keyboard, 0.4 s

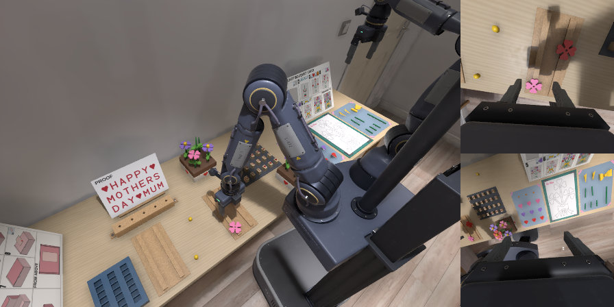R 539 402 936, 0 100 0, 89 0 45, 110. L 31 817 487, 0 100 0, 73 0 68, 64. Base. Camera 924, 3 73 69, 100 -4 0

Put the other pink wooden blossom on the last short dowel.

L> d24 f39 s34 e2
